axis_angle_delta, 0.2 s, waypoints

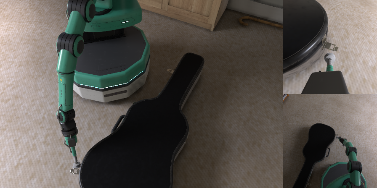R 631 -275 59, 60 -6 -80, 8 -99 14, 40. Camera 1090 -82 1153, -58 17 -80, 28 96 0

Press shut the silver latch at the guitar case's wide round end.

position: 1.3 -0.7 1.3; rotation: -0.60 -0.73 -0.33 0.2
